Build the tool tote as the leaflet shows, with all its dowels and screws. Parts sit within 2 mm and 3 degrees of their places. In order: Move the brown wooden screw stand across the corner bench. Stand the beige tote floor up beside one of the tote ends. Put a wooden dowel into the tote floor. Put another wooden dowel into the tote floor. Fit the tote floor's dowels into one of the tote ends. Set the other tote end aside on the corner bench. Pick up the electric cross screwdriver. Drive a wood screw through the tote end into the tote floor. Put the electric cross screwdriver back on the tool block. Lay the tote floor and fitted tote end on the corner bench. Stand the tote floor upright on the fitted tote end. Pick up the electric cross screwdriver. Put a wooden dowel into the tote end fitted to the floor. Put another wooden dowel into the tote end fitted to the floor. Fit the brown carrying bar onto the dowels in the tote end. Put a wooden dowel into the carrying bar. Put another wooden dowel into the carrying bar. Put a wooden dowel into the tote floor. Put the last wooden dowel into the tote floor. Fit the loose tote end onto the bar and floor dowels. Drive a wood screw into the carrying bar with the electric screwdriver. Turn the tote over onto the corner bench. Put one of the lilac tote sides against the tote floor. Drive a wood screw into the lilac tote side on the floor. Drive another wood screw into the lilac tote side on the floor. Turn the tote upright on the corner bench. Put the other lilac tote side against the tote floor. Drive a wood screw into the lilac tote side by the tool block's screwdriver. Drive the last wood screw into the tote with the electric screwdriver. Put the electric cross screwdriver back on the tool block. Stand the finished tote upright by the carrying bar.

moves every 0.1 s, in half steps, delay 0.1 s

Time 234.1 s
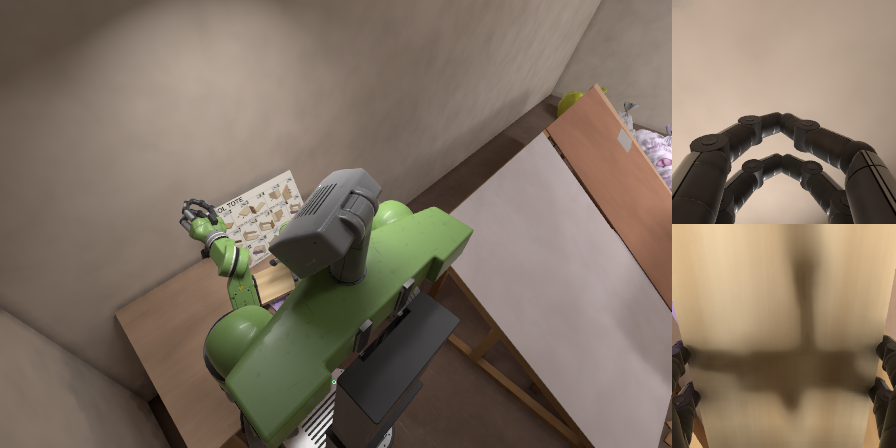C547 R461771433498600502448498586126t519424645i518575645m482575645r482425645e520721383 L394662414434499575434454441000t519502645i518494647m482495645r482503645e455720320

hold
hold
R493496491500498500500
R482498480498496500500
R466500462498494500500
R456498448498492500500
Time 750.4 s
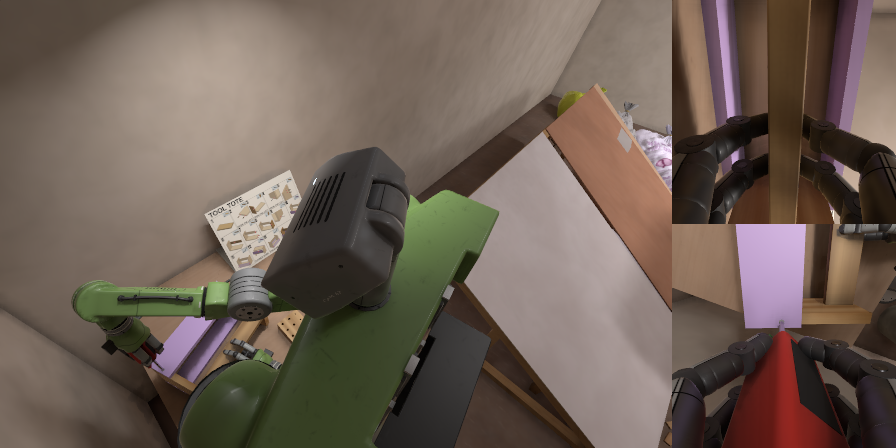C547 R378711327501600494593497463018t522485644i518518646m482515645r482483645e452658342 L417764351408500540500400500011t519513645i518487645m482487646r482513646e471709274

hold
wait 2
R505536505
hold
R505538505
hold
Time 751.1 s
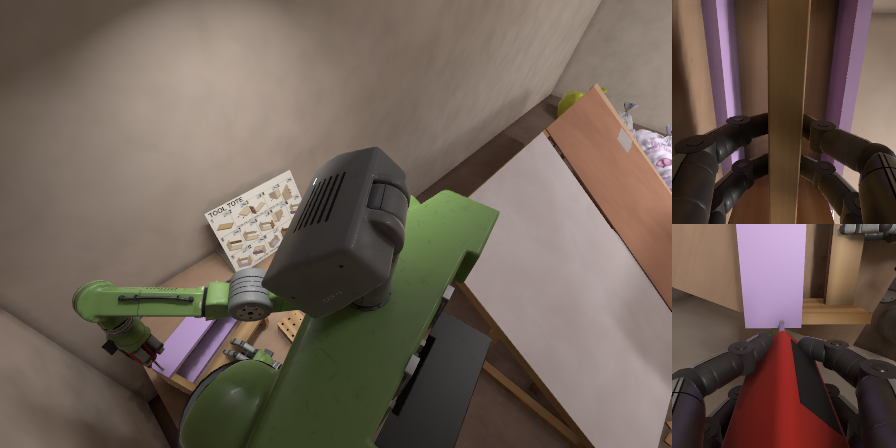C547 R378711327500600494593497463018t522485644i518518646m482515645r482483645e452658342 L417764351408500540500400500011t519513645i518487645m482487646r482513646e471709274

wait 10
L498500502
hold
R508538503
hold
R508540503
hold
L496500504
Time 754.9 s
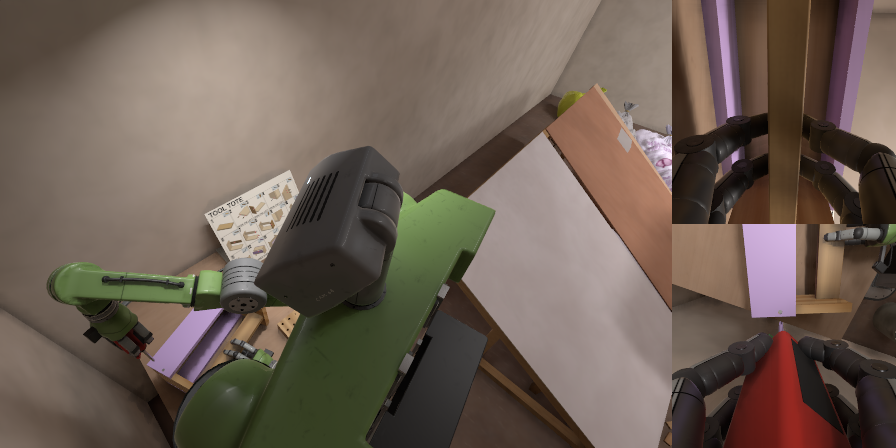C547 R378693327501600495592497461017t522485644i518518646m482515645r482483645e452648342 L418764351408500540500400500011t518513645i518487645m482487646r482513646e471708273

R502498569500508502500 L502470502494500485500
R503500595500510502500 L502458502490500479500
R505498615502512504500 L502448502487500472500
R512502624502514504500 L500444502487500470500
R515498627502516504500 L498444504487500470500
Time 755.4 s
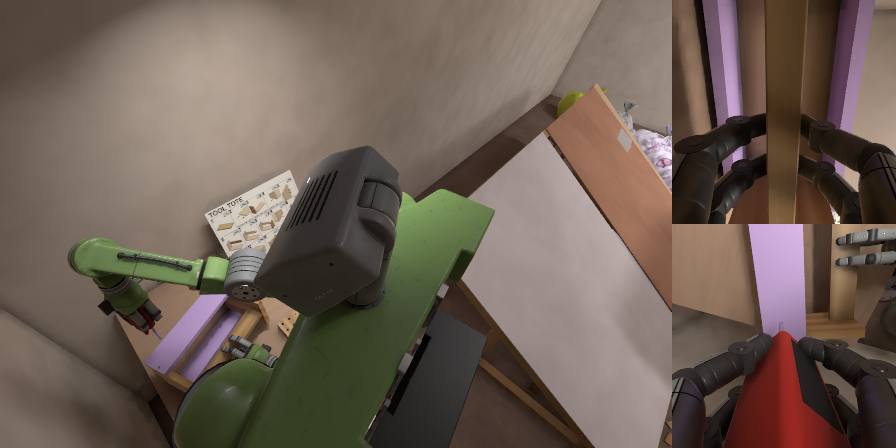C547 R377694345500600495589498454017t522485644i518518646m482515645r482483645e453650351 L417758351410518539484402508011t518513645i518486645m482487646r482513645e470703263

R522498625502516504500 L498450504487500470500
R526498624504514504500 L495454505487500470500
R530500622504514502500e512524556 L493456505487500470500
R534498619504514502500e516520556 L493460507487498470500e506478503
R541498616502514502500 L491464507487498470500
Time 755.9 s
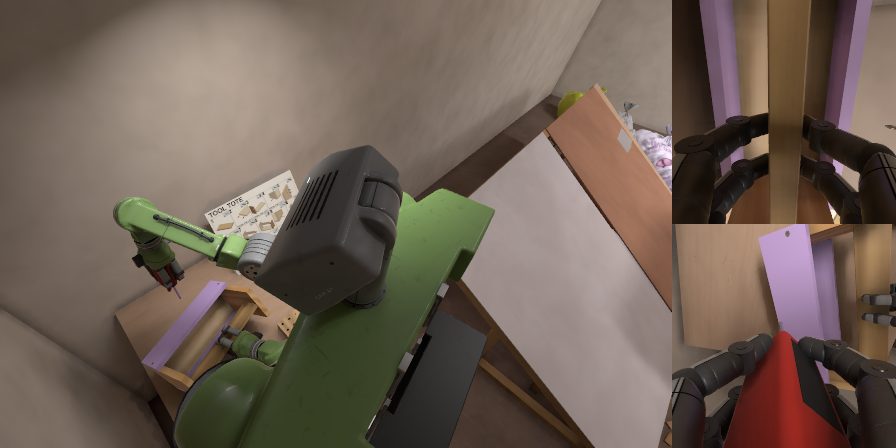C547 R381694378496600497582502443017t522485644i518518646m482515645r482483645e457655366 L415747352419547535457412519011t518513645i518486645m482487646r482513645e472693257

R549498613504514502500 L489468507485500470500
R555496611504516502500 L487468507485500470500
R560496608504514502500 L487472507487500470500
R564496606504514502500e535504546 L487476507487500470500e497492522
R567498602504514502500e537506543 L485480506487500470500e488494549
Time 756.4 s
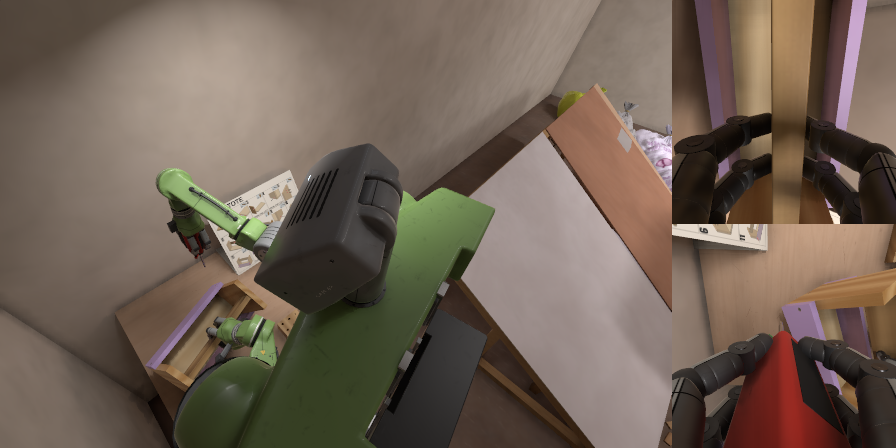C547 R391694405493600499574504433017t522485644i518518646m482515645r482483645e465658380 L411741354434570528436429528011t518513646i518487645m482487646r482514646e473688263

R571498597504516500500 L483484508487500470500e479490558
R573496595504516500500 L481486510487498470500t500464477i500544467m500546462r500451460e473492561
R578496592504514500500 L479478512489498473500t500462474i500544466m500545465e466494563
R585494586504514500500e540506535 L476480513489500475500e460492564
R589494581504514500500 L479486512489500475500e457482561
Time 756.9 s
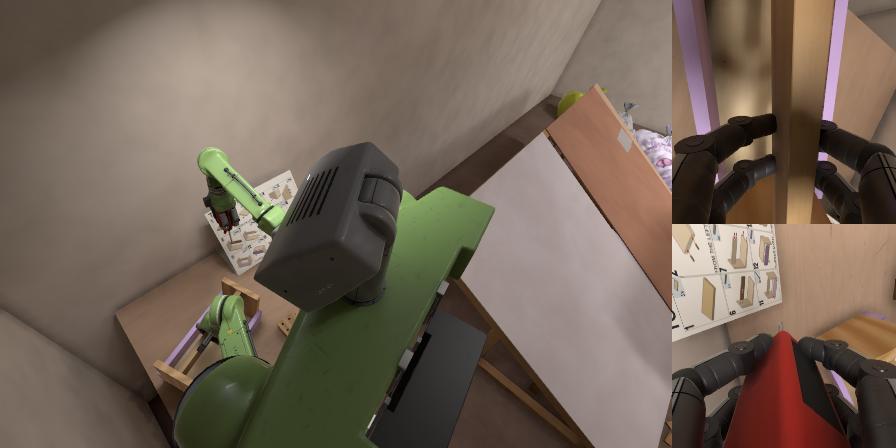C547 R408695432492600503565508424017t523485644i518518646m482515645r482483645e475660390 L407741356459590517418455536011t518515647i518489644m482489644r482516647e468687277

R594492575504514500500 L479492510489500473500
R596492572504514500500 L479494508489500473500
R597492564504514500500 L481498506489500477500
R598492560506516501500 L481500506490500479500
R597492552504514498500 L485500504492500481500
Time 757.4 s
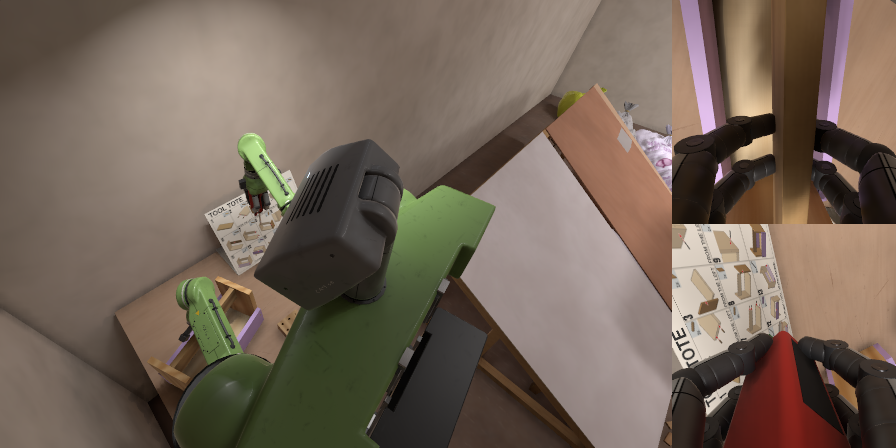C547 R431694453491599507555511417017t523485644i518518646m482515645r482483645e487662397 L401742359484598507410483539011t518515647i518488644m482489644r482515647e456682292

R589492545504512498500 L488498503494500483500
R567492530502510498500 L492496499495500489500
R544494517502506498500 L496494498497500494500t500464476i500546464m500547463r500452462
R522494505 L500492498
R508494497 L500492496
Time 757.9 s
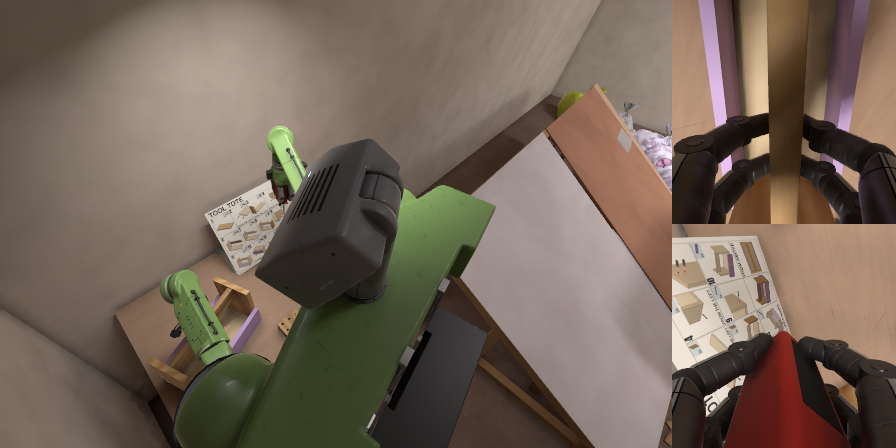C547 R453693466492599511545513412017t523485644i518518646m482515645r482483645e496664400 L398745360499600500408499540011t518513646i518487645m482487646r482514646e448679299

hold
Lt500465477i500547462m500548461r500453463
hold
hold
R501494494
R499494490
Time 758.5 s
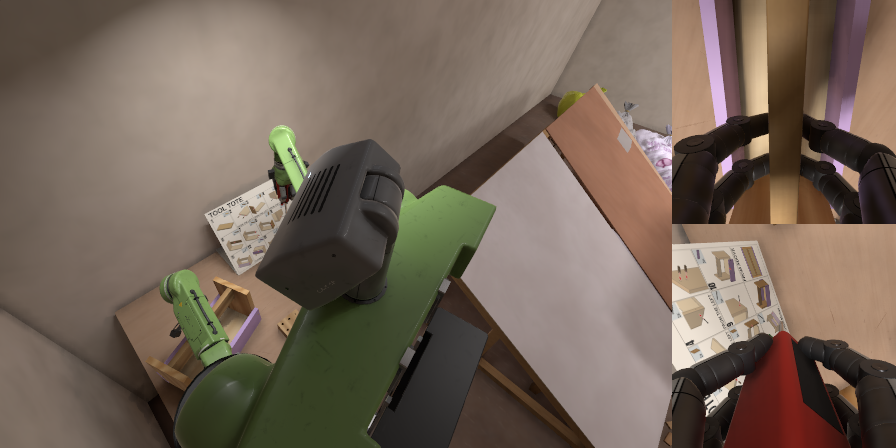C547 R453693467493599511545513412017t523485644i518518646m482515645r482483645e496664400 L398745360499600500408499540011t519513646i518487645m482487646r482514646e448679300

R499494490
hold
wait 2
L500498496t500481491i500528485m500529485r500472486
Lt499500500i500501500m500501500r500499500
Lt500501500i500499500m500499500r500501500
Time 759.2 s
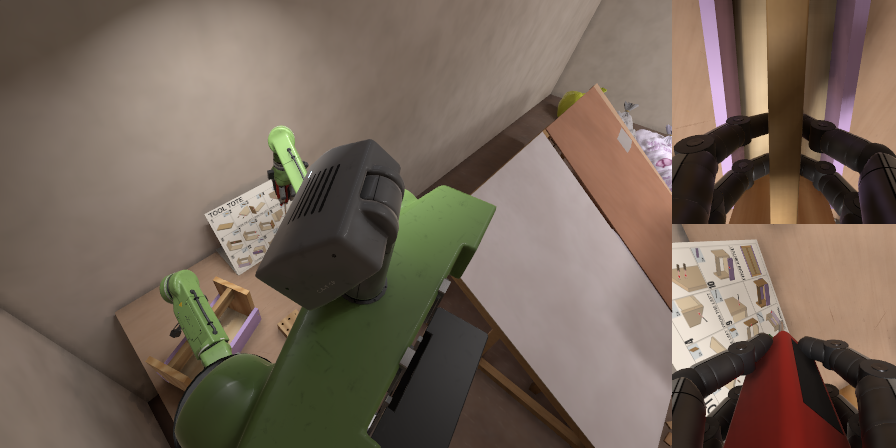C547 R453693466493599511545513412017t523485644i518518646m482515645r482483645e496664400 L398745360499600500408499540011t519513646i518487645m482487646r482514646e448679300

Lt500501500i500499500r500501500
Lt500501499i500499499m500499499r500501499
L502500496t500502499i500499499m500499499r500502499
Lt500510500i500492500m500491500r500510500
Lt500515501i500484500m500483500r500515500
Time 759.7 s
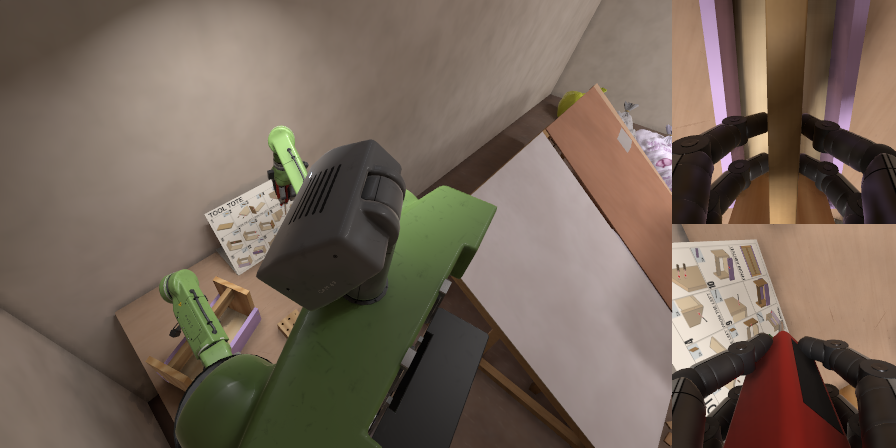C547 R453693466493599511545513412017t523485644i518518646m482515645r482483645e496664400 L398744360499600500408499540017t518516646i518483646m482483646r482517646e447678300

Lt500518501i500481501m500481501r500518501
Lt500518500i500481500m500481500r500519500
Lt500518500i500482500m500482500r500519500
Lt500519500i500481500m500481500r500519500
Lt500519500i500481500m500481500r500519500
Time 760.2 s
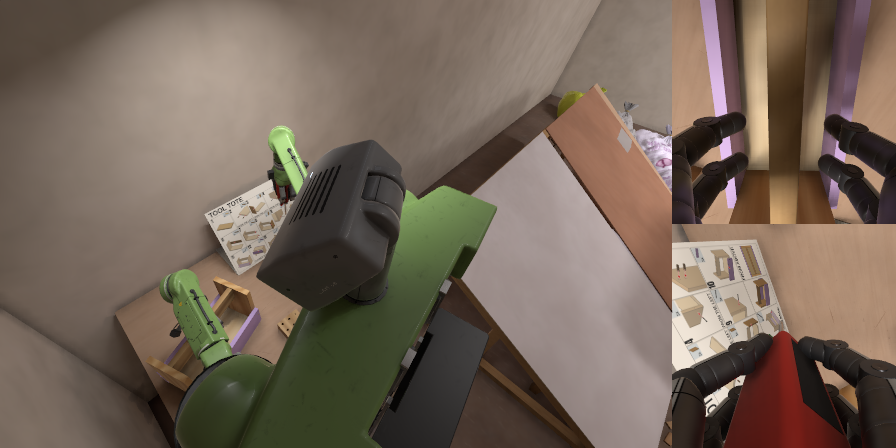C547 R453693466493599511545513412017t523485644i518518646m482515645r482483645e496664400 L398744360499600500408499540065t518541646i518460646m482460647r482540647e447678300

Lt500515500i500483500m500484500r500516500
hold
Li500495500
hold
hold
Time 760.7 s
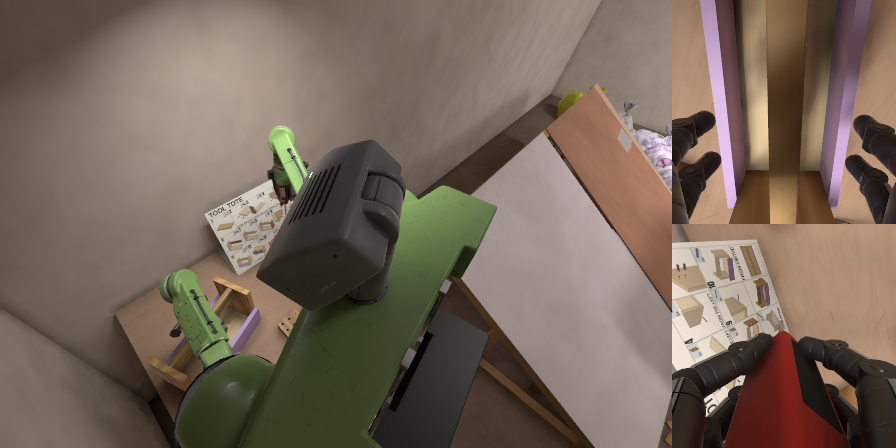C547 R453693466493599511545513412017t523485644i518518646m482515645r482483645e496664400 L398744360499600500408500540107t518562647i518438647m482439647r482561647e447678300

hold
hold
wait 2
L500494496
L500490496
L500474496
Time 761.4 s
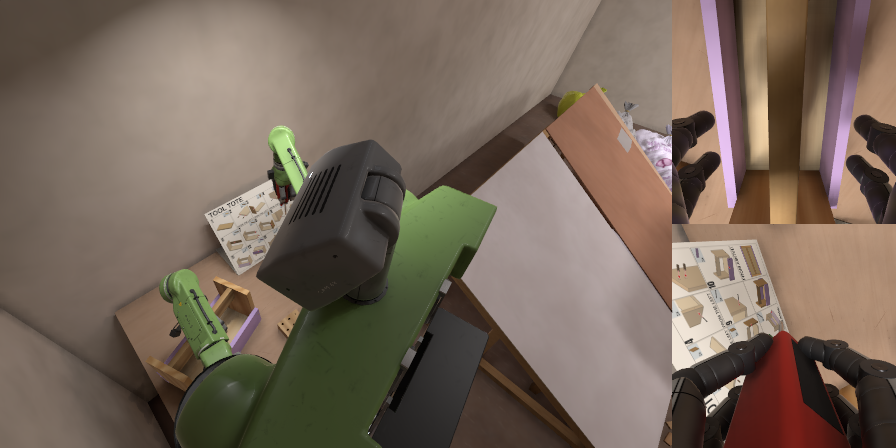C547 R453693466493599511545513412017t523485644i518518646m482515645r482483645e496664400 L398744360499600500408499540108t518562647i518438647m482439647r482561647e447678300

L500452496
L507432495500498500500
L519422494500494500500
L541426491500488498500e517486492
L570440488500478498500e532504482
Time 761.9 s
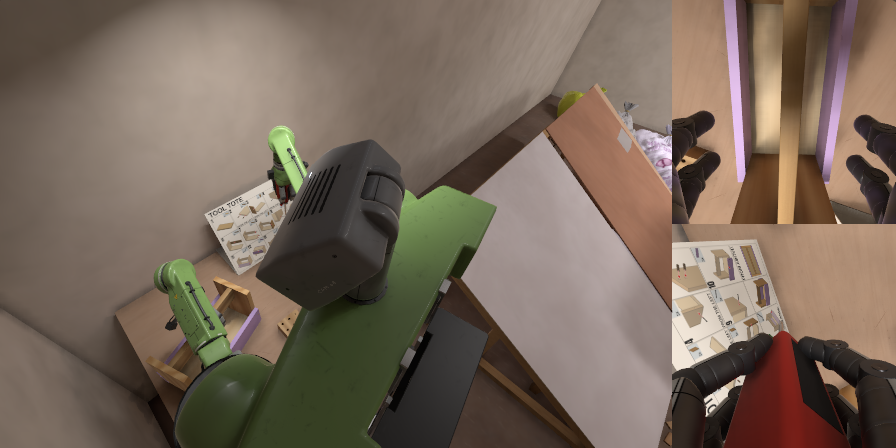C547 R453693466493599511545513412017t523485644i518518646m482515645r482483645e496664400 L400729360499600501407499537108t518562647i518438647m482439647r482561647e449673299

Re502486498 L596464487498468498500e543520475
L616486493498460498500e547524473
L621510498498454498500
L622526504498450498500
L617536512498450498500
